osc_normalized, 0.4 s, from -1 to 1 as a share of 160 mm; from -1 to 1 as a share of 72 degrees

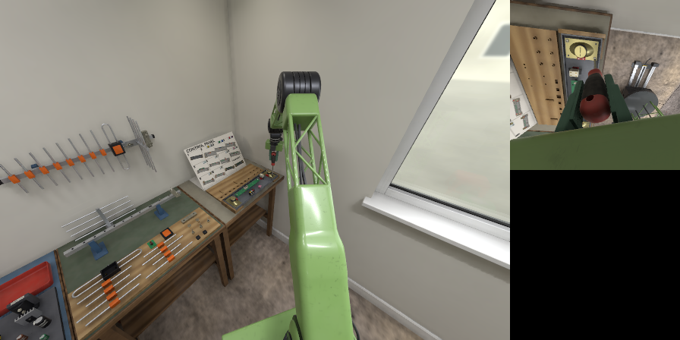R 943 -228 164, 0 0 -100, -59 -81 0, 32. Base. Camera 25 170 760, 79 -23 -56, -28 -96 0

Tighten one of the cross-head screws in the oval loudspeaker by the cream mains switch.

[0.002, 0.007, -0.003, -0.006, 0.003, 0.484, 0.99, 0.000, 0.000, 0.000]
